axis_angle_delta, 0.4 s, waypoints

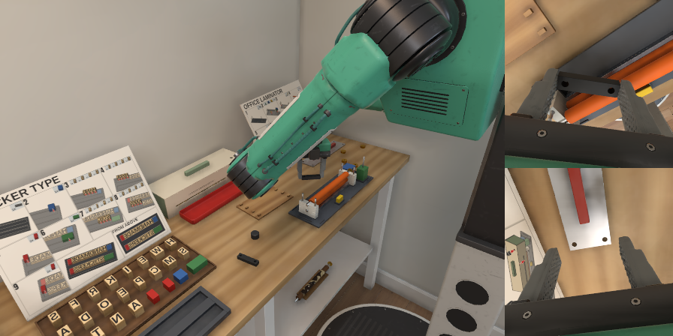R 553 -286 92, 0 0 -100, -100 0 0, 62. L 405 -45 107, 0 1 -100, -71 -71 0, 63. Base. Camera -131 801 694, 60 -63 -49, -74 -67 -5

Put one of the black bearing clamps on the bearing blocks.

right position: 0.0 0.0 0.0
left position: -3.1 -9.6 0.8; rotation: 0.00 0.00 -1.00 26.5; gripper: 5.3
base: 0.0 0.0 0.0
